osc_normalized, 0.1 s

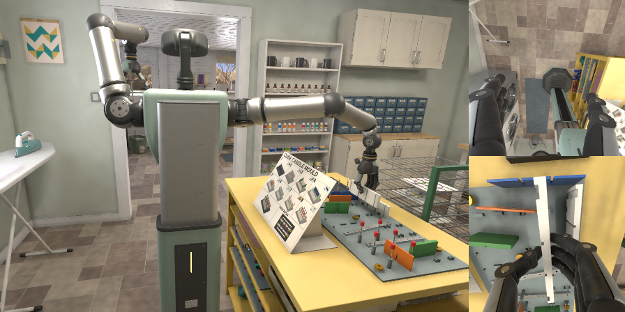R -7 -821 953, 0 -1 -100, 1 -100 1, 7, tips 0 -14 145, 23 11 147, 0 11 147, -23 11 147. L 510 228 1365, 0 0 -100, 0 -100 0, 126, tips 0 76 145, 23 -74 147, 0 -74 147, -23 -74 147. Base. Camera -1048 56 1432, 94 -23 -26, -23 -97 3

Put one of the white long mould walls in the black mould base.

[0.008, 0.001, 0.056, 0.001, 0.001, 0.014, 1.00, 0.000, 0.000, 0.000, 0.000, 0.000, 0.000, 0.000, 0.000, 0.000, 0.000, 0.000, 0.000, 0.000, 0.000, 0.000, 0.000, 0.000, 0.000, -1.00, 0.000, 0.000, 0.000, 0.000, 0.000, 0.000, 0.000, 0.000, 0.000, 0.000, 0.000, 0.000, 0.000, 0.000, 0.000]
